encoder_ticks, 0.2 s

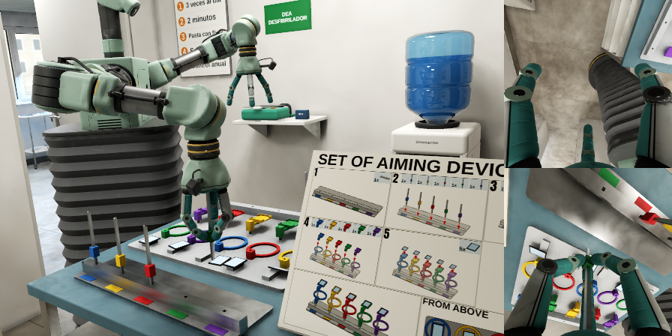R joints 53 94 -65 87 -114 93 6, 317 -648 108, 0 0 -100, -76 65 0, 12, tips 0 -13 145, 12 7 146, -13 7 146. L joints 110 23 -89 102 -109 116 -49, 448 63 307, 0 0 -100, 0 -100 0, 142, tips 0 82 147, 71 -41 147, -71 -41 147. Torso joints 426. Base. Camera 366 -1468 407, 5 98 -21, 100 -6 -6
2649,3123,1310,3038,745,3112,2112,12,0,-13,145,12,7,146,-13,7,146,3304,2310,1033,3204,812,3370,1488,142,0,82,147,71,-41,147,-71,-41,147,426,0,0,2048

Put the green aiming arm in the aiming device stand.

2628,3138,1293,2913,801,3079,1979,0,0,-7,143,2,3,141,-3,2,141,3304,2310,1033,3204,812,3370,1488,142,0,82,147,71,-41,147,-71,-41,147,426,0,0,2048
